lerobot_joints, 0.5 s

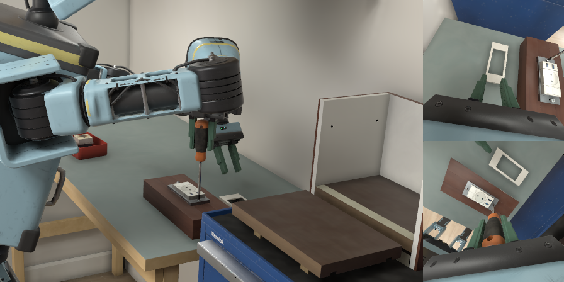R joints 119 21 -95 103 -80 88 25, 432 -49 202, -1 -1 -100, 82 -57 0, 33. L joints 82 34 -69 85 -89 60 -39, 561 77 86, 12 -63 -77, -98 -18 0, 30. Torso joints 471. Base. Camera -88 -1563 728, 32 90 -31, 95 -32 5
{"right_j1.pos": 119.4, "right_j2.pos": 21.2, "right_j3.pos": -95.0, "right_j4.pos": 102.5, "right_j5.pos": -79.5, "right_j6.pos": 87.6, "right_j7.pos": 25.1, "right_grip.pos": 30, "left_j1.pos": 81.6, "left_j2.pos": 33.7, "left_j3.pos": -69.1, "left_j4.pos": 85.0, "left_j5.pos": -88.6, "left_j6.pos": 60.4, "left_j7.pos": -38.7, "left_grip.pos": 27, "t1.pos": 470.6, "forward.pos": 0.0, "left.pos": 0.0, "turn_left.pos": 0.0}

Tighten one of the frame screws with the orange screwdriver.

{"right_j1.pos": 122.3, "right_j2.pos": 21.6, "right_j3.pos": -99.0, "right_j4.pos": 103.0, "right_j5.pos": -77.6, "right_j6.pos": 83.5, "right_j7.pos": 93.2, "right_grip.pos": 0, "left_j1.pos": 81.7, "left_j2.pos": 33.6, "left_j3.pos": -69.1, "left_j4.pos": 85.0, "left_j5.pos": -88.6, "left_j6.pos": 60.5, "left_j7.pos": -38.8, "left_grip.pos": 27, "t1.pos": 469.9, "forward.pos": 0.0, "left.pos": 0.0, "turn_left.pos": 0.0}
